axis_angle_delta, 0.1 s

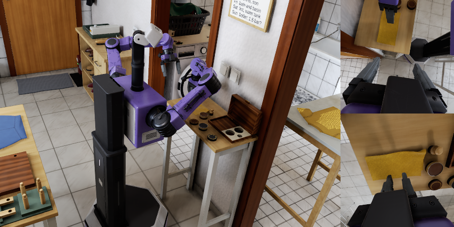R 472 43 73, 0 -1 -100, 0 -100 1, 28. L 434 244 153, -3 -50 -86, -100 7 0, 94. Base. Camera -653 -1276 1011, 50 69 -53, 83 -55 8

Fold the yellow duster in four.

right position: -0.1 0.4 -1.7; rotation: 0.07 -0.02 -1.00 3.6
left position: 0.0 0.0 0.0; rotation: 0.23 0.96 -0.13 0.2
base: 0.0 0.0 0.0
